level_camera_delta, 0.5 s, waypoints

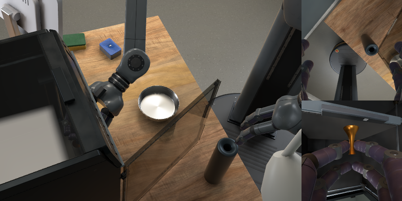R -146 940 529, -62 45 -65, 72 0 -69, 5, tips 22 -11 176, 22 13 177, -22 9 175, -22 -9 175. L 353 748 408, 0 100 0, -92 0 39, 151, tips 22 88 176, 22 -88 176, -22 -88 176, -22 88 176. Camera 1907, 6 82 57, 100 -7 0

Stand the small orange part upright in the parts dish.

R642548634499489501495t500502499i500496498m500500500r500500500 L500500500
